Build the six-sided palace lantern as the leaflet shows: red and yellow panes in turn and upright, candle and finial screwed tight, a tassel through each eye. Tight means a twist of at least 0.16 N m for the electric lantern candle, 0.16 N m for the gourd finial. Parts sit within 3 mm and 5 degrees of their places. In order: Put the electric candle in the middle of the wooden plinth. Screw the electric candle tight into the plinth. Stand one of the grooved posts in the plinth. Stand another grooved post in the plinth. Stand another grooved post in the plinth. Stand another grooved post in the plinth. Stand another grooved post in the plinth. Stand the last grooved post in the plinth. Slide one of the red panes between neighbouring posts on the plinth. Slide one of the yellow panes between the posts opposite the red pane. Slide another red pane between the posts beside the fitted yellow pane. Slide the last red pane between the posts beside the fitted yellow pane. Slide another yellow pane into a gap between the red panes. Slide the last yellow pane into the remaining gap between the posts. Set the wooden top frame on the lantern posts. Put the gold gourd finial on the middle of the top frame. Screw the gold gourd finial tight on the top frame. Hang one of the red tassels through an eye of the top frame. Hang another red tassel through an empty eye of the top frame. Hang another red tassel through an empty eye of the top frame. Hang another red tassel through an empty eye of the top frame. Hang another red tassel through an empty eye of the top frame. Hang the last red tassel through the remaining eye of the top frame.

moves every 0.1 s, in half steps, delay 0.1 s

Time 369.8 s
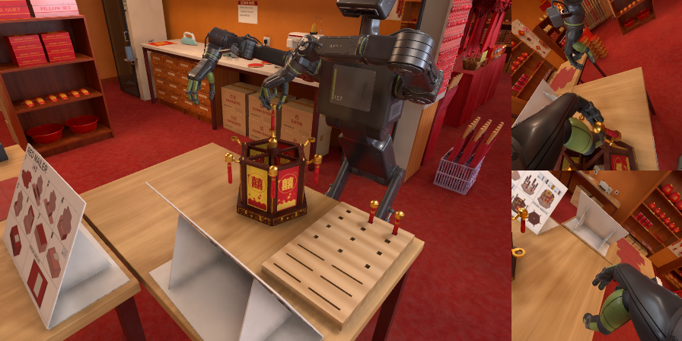C530 R455593534500600499431499428052t515513624i524580625m506581625r490541566l478539560e494563623 L517590509497600502598503478014t515468624i523438625m506438625r490457556l478459551e595538448

hold
L504524499500500498500
L504550501501500496500
L502566500503500495500e482528498
L500566500503500495500
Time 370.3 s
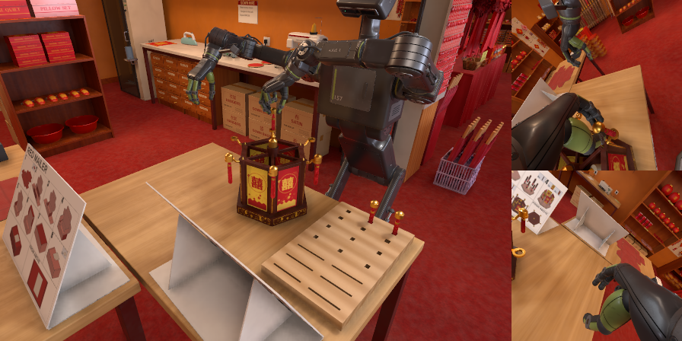C530 R455593534500600499431499428052t515513624i524580625m506581625r490541566l478539560e494563623 L517595509499600502598502478014t515468624i523438625m506438625r490457556l478459551e594541447

L502558500
L504544501500498498500
L504524501
L502506500500500500500
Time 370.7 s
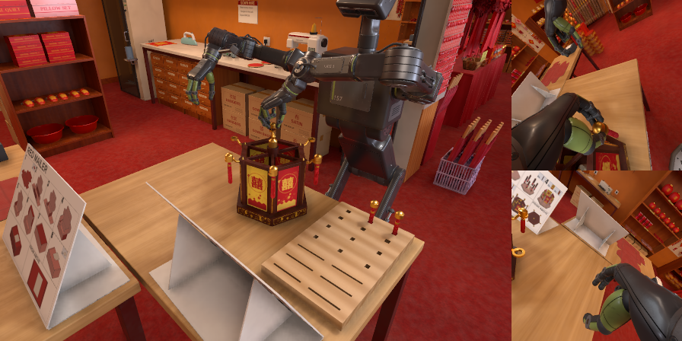C530 R455593534500600499431500428052t515513624i524580625m506581625r490541566l478539560e494563623 L517609509502600504598499479014t515468624i523438625m506438625r490457556l478459551e591547447

hold
hold
L504500501t501486496i499508498m500507498
Lt500495499i500503499m500502499
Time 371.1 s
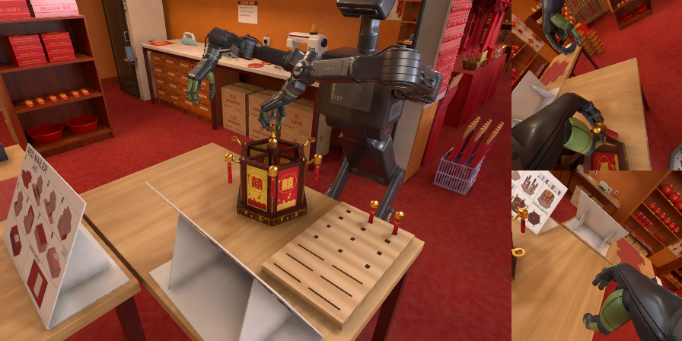C530 R455593534500600499431499428052t515513624i524580625m506581625r490541566l478539560e494563623 L517609509502600504598499479014t515468624i523438625m506438625r490457556l478459551e591547447

Lt500501500i500499500m500499500
L504494499t500503500i500497500m500497500
L505472497t500505500i499495500m500495500
L507452493t500511500i500489500m500489500r500502503l500500503
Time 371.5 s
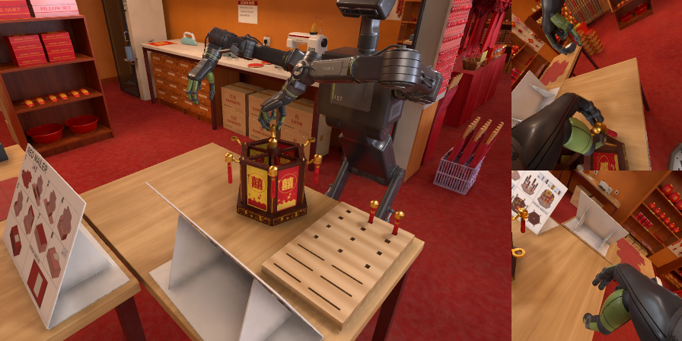C530 R455593534500600499431499428052t515513624i524580625m506581625r490541566l478539560e494563623 L517608509502600504598499479020t514471624i524436625m506435625r490457556l478459551e591546447

L520450482t501509500i500491500m500492500r500503504l500501503
L535462466t501505500i500495500r500501505l501502506e543480480
L556478446r500501503l500501503
L571488429
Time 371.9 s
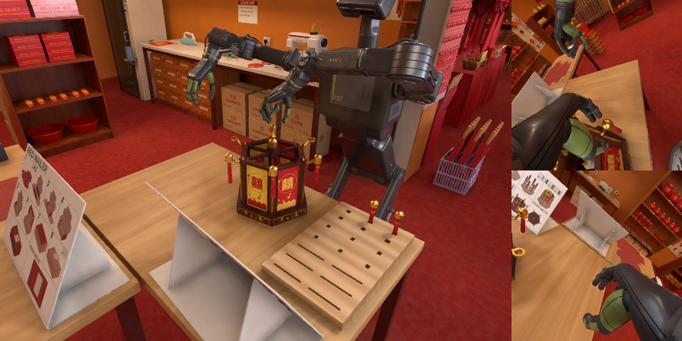C530 R455593534500600499431499428052t515513624i524580625m506581625r490541566l478539560e494563623 L521600506502600504598499479038t515479624i524427625m506427625r490459560l478460554e597543444

L583496419498500500500r500500502l500500502
L587498413r500500502e612516451
L589500412498500500500r500500502e620518461
L586500415r500500502l500500502
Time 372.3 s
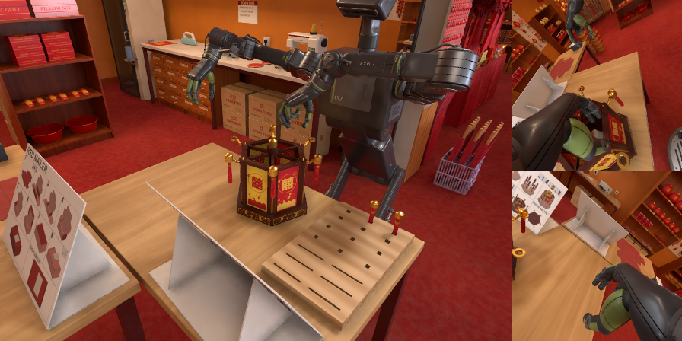C530 R455593534500600499431499428052t515513624i524580625m506581625r490541566l478539560e494563623 L539599486501600503598500479038t515479624i523427625m506427625r490460563l478460558e625546431

L588502416498502500500r500500502
L586508415r500500502
L584522417498500500500l501501501
L581536418e612548510
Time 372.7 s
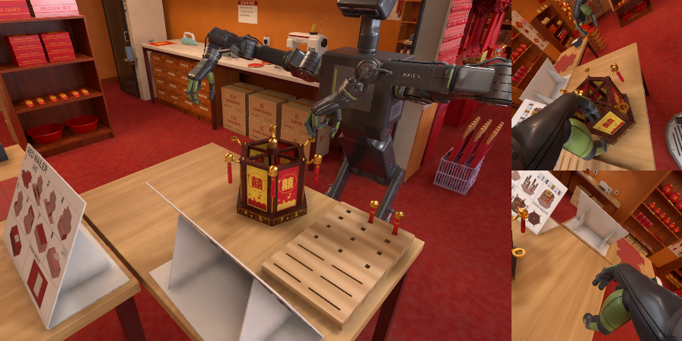C530 R455593534500600499431499428052t515513624i524580625m506581625r490541566l478539560e494563623 L557601468500600502598500478038t515479624i523427625m506427625r490460566l478460559e652556428

L578552424498500500500e604546519
L573562429
L571568430
L571570430500500502500
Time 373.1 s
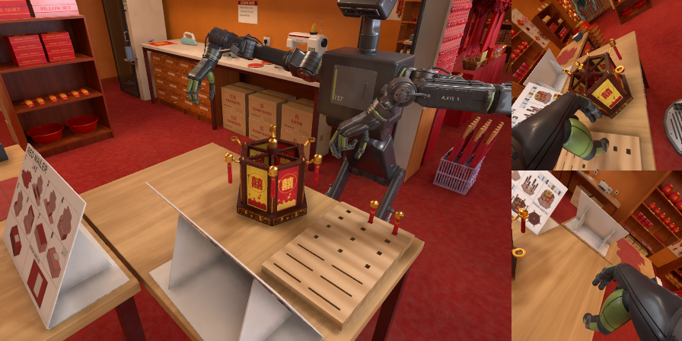C530 R455593534500600499431499428052t515513624i524580625m506581625r490541566l478539560e494563623 L573613452500600501598500479038t515479624i523427625m506427625r490460566l479461560e673567433

L568570434
L561570441
L543568460498502500500
L527564477
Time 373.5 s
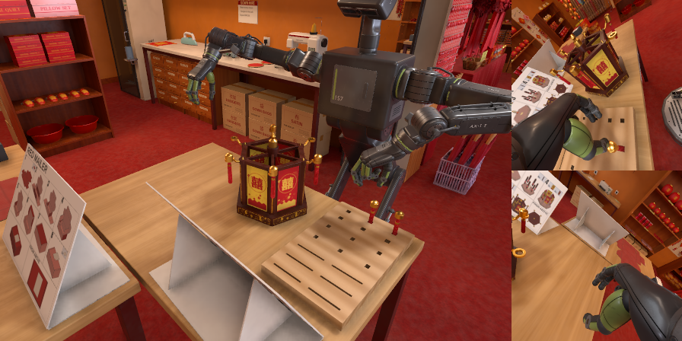C530 R455593534500600499431499428052t515513624i524580625m506581625r490541566l478539560e494563623 L587628438499600501598501479038t515479624i523427625m506427625r490460566l479461560e684573439

L512552490
L505540497
L500522500
hold
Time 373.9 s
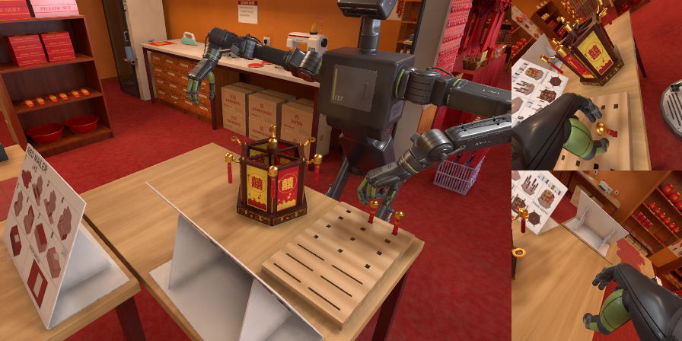C530 R455593534500600499431499428052t515513624i524580625m506581625r490541566l478539560e494563623 L589638436499600500598501478038t515479624i523427625m506427625r490460566l479461560e684575439

hold
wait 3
L500498502
hold
hold
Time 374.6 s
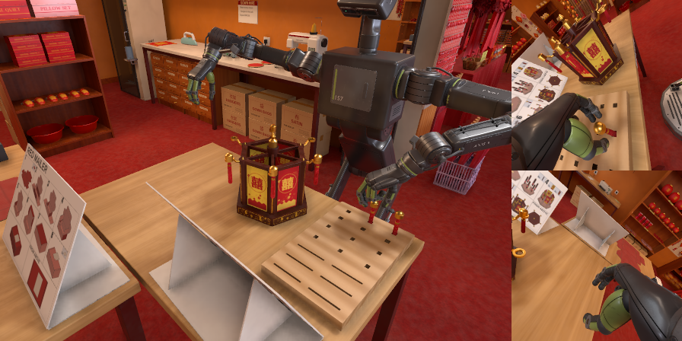C530 R455593534500600499431499428052t515513624i524580625m506581625r490541566l478539560e494563623 L589639436499600500598501478038t515479624i523427625m506427625r490460566l479461560e684575439

hold
L502500500t500488500i500512500m500512500
hold
L502500500t500488500i500513500m500512500
Lt500497499i500502499m500501499l500500499
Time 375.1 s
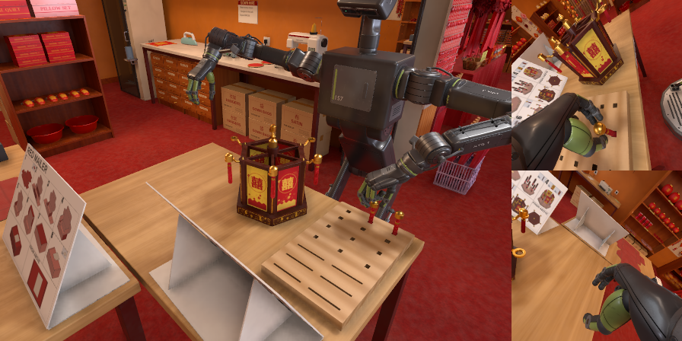C530 R455593534500600499431499428052t515513624i524580625m506581625r490541566l478539560e494563623 L589639436499600500598501478018t515470625i523437626m506437625r490460566l479461560e684575439

Lt501490496i499503498m500502498r500500498l500499498
Lt502482494i499506497m500505497r500500497l501500497
L502496500t502481494i499509497m500508497r500500497l501500497
L502488500i499510497m500509497r500500497l501500497
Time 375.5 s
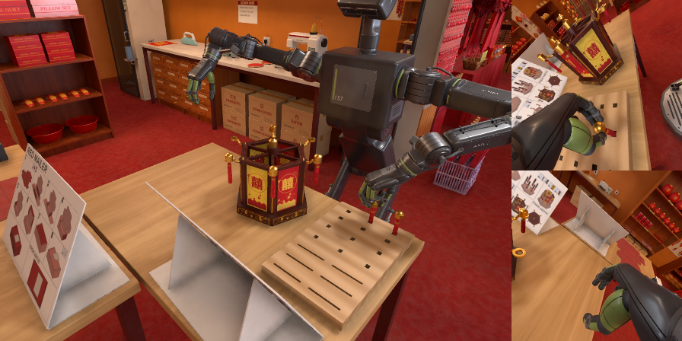C530 R455593534500600499431499428052t515513624i524580625m506581625r490541566l478539560e494563623 L589640436499600500598501478015t516467624i524437625m506437625r490460564l479461558e684575439

L502464500i498511497r500500497
L502438500r500500497l500500498
L500420502t501483494r500500497l500500498
L496414507
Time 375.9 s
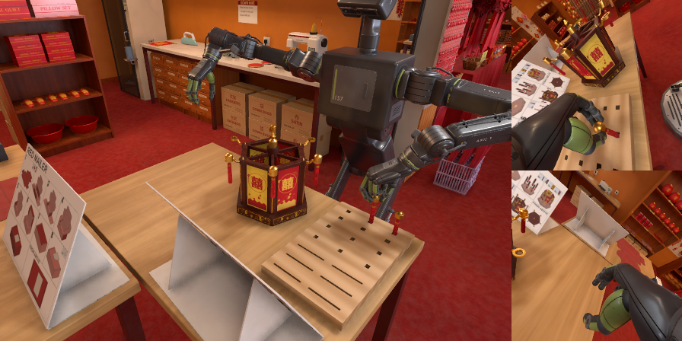C530 R455593534500600499431500428052t515513624i524580625m506581625r490541566l478539560e494563623 L589633435499600500598501478015t516467624i524438625m506438625r490460561l479461555e685574440

L483418523r500499497l500499498
L469426543e474476485
L450432566e457468471
L439432582r499499499l500499499e438458465
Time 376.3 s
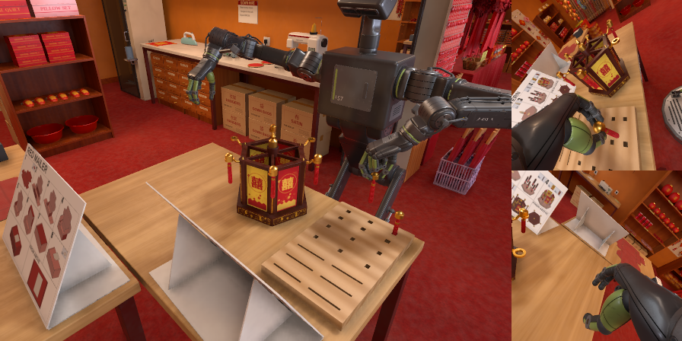C530 R455593534500600499431499428052t515513624i524580625m506581625r490541566l478539560e494563623 L584614442499600500598501478015t516467624i524438625m506438625r491459557l479460552e680569437

L433434591502500500500
L435436589502500502500
L435434591r500499499l500499499
L435434591504500503500
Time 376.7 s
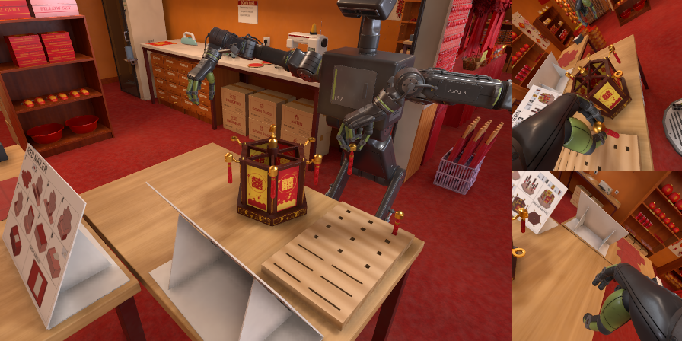C530 R455593534500600499431500428052t515513624i524580625m506581625r490541566l478539560e494563623 L570600461499600501597502478015t516467624i524438625m506438625r490458557l478459552e662558430

L435436591e397428496
L436440587e398426508
L444456579502500502500e409440515
L454474566
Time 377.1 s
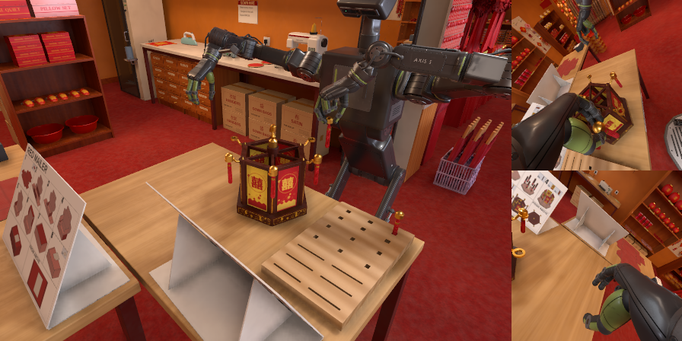C530 R455593534500600499431500428052t515513624i524580625m506581625r490541566l478539560e494563623 L555587480498600502597502477015t516467624i524438625m506438625r490458556l478458551e640543431

L471492545502500502500
L485506526
L496508509
L502502502
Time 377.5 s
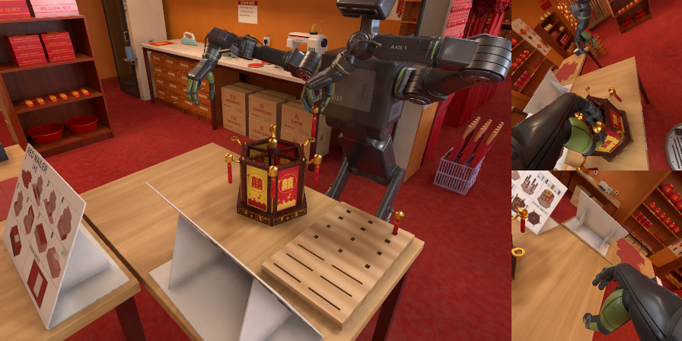C530 R455593534500600499431499428052t515513624i524580625m506581625r490541566l478539560e494563623 L549586489497600503597503478015t516467624i524438625m506438625r490458556l478458551e632540433

hold
hold
hold
hold
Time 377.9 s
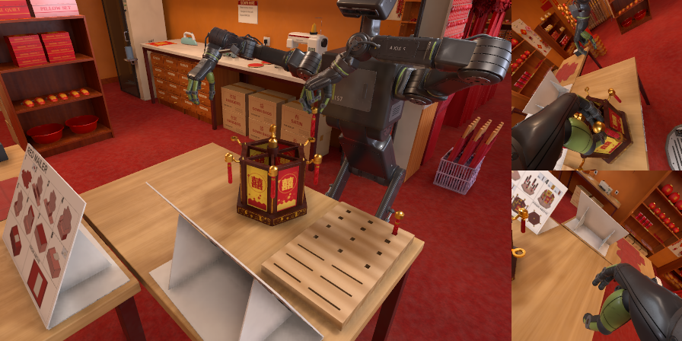C530 R455593534500600499431499428052t515513624i524580625m506581625r490541566l478539560e494563623 L549586489497600503597504478015t516467624i524438625m506438625r490458556l478458551e632540433

hold
L504500499
hold
L504498499
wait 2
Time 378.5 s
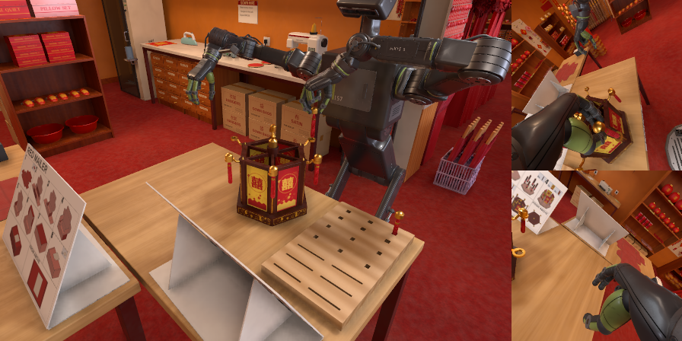C530 R455593534500600499431499428052t515513624i524580625m506581625r490541566l478539560e494563623 L549586489497600503597504478015t516467624i524438625m506438625r490458556l478458551e632540432

L504500501
L502504500
L502506500500498500500
L504506501
L504506501
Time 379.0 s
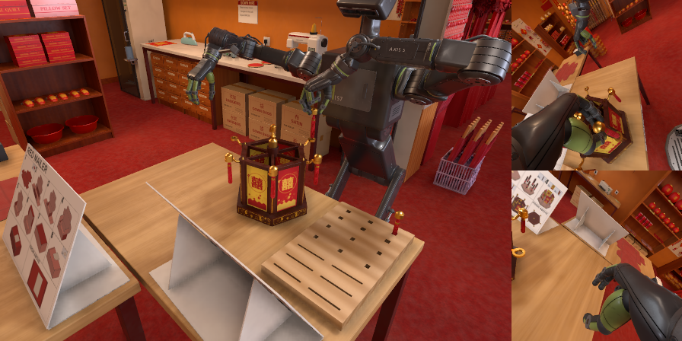C530 R455593534500600499431499428052t515513624i524580625m506581625r490541566l478539560e494563623 L549587489497600503598503478015t516467624i524438625m506438625r490458556l478458551e632540432

L504508501
L504508501
L502508500
hold
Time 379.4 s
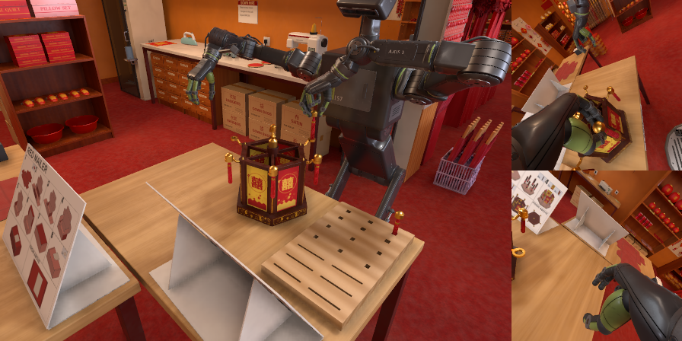C530 R455593534500600499431499428052t515513624i524580625m506581625r490541566l478539560e494563623 L549589489497600503598503478015t516467624i524438625m506438625r490458556l478458551e631541432

hold
L504498501
hold
hold
L502524498
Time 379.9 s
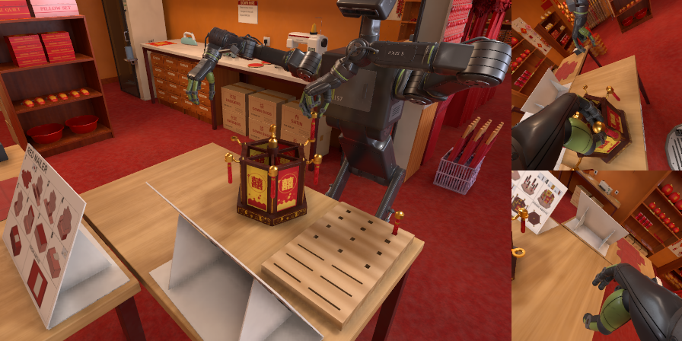C530 R455593534500600499431499428052t515513624i524580625m506581625r490541566l478539560e494563623 L549590489497600503598503478015t516467624i524438625m506438625r490458556l478458551e631541432

L502552498
L504566501e487522491
L504566503e483524493
L504558503500500500500e483524493
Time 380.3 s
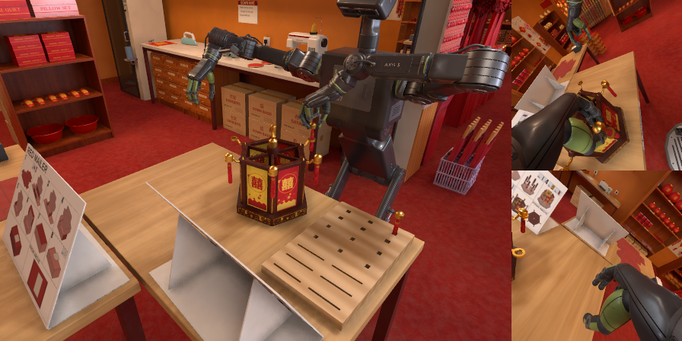C530 R455593534500600499431499428052t515513624i524580625m506581625r490541566l478539560e494563623 L549603489497600503598503479015t516467624i524438625m506438625r490458556l478458551e629546430

L504546501
L502524500
L502506500500500500500
hold
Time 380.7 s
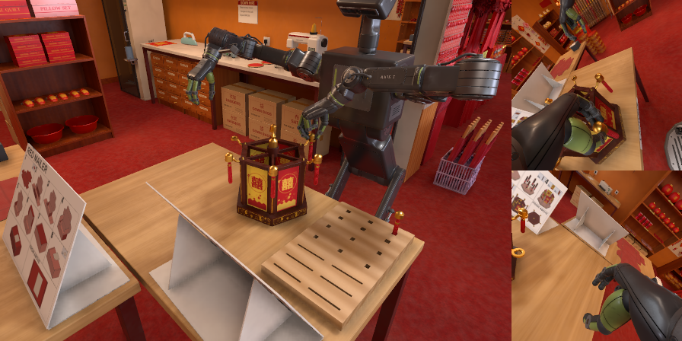C530 R455593534500600499431499428052t515513624i524580625m506581625r490541566l478539560e494563623 L548609489497600503598503479015t515467624i524438625m506438625r490458556l478458551e627549429

hold
L504502499t500492497i499505498m500505498
L504504499t500499500i500501500m500501500
L504502501t500502500i500498500m500498500
L506494501t500503500i500495500m500496500
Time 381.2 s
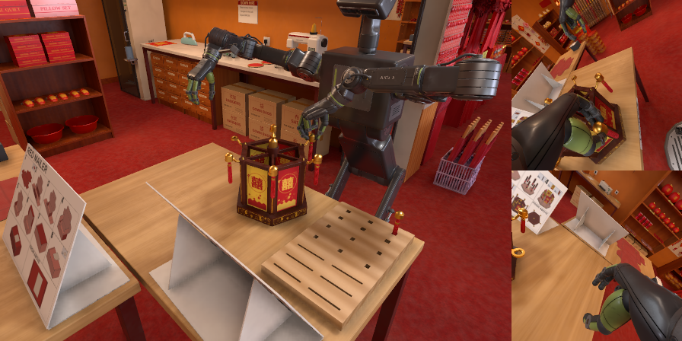C530 R455593534500600499431499428052t515513624i524580625m506581625r490541566l478539560e494563623 L548609489498600503598503479017t515469624i524437625m506437625r490458556l478458551e627550429

L507472497t500510500i500489500m500490500r500501502l500501501
L508452491t500510500i500490500m500490500r500503503l501503503
L518450481t500507500i500494500m500494500r500501506l500501504
L526462471i500499500r500501504l500501503
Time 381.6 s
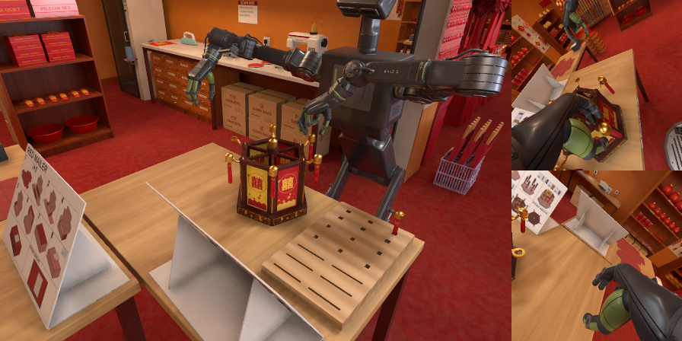C530 R455593534500600499431500428052t515513624i524580625m506581625r490541566l478539560e494563623 L550602487498600503598503479037t515479624i524426625m506427625r490460559l478460554e632547430

L531480467r500500503l500499504
L532496463r500500502l501501504
L543510447498500498500r500500502l501501504
L558522432r500500502e590536499
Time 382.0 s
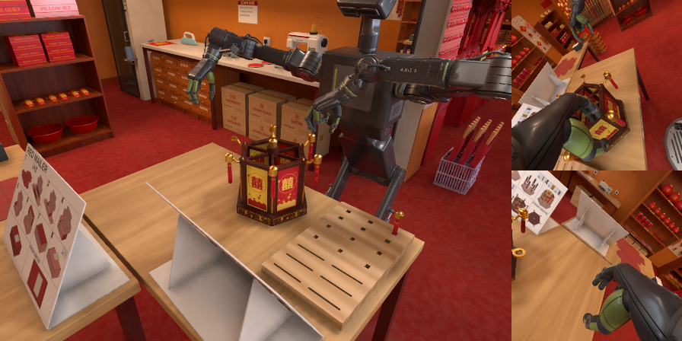C530 R455593534500600499431499428052t515513624i524580625m506581625r490541566l478539560e494563623 L557601478498600503598502479038t515480624i524427625m506427625r490460563l479461558e644550428

L569532420r500500502e611548506
L574538415r500500502e615558515
L577546411498500500500e607560525
L575546411e599554534
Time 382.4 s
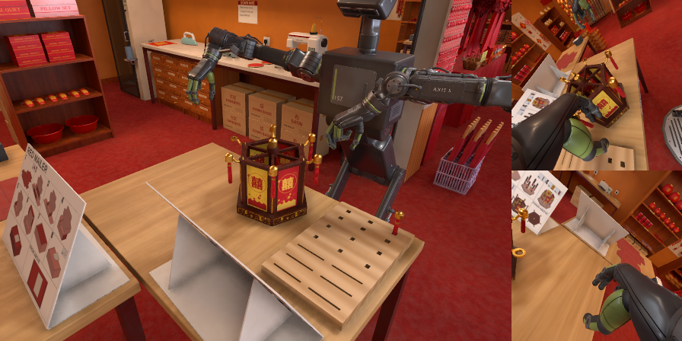C530 R455593534500600499431499428052t515513624i524580625m506581625r490541566l478539560e494563623 L572609460498600502598503479038t515480624i524427625m506427625r490460565l479461560e668562431

L575546411
L572544412498500498500
L575546411
L574546413
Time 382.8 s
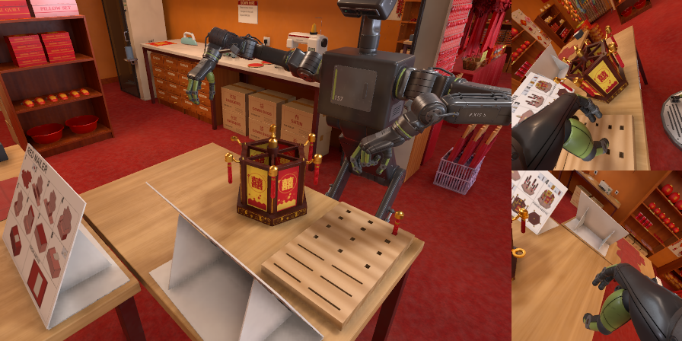C530 R455593534500600499431499428052t515513624i524580625m506581625r490541566l478539560e494563623 L588619441499600502598502479038t515480624i524427625m506427625r490460566l479461560e686571440

L570546416498502500500
L562546425
L548552444
L529556465
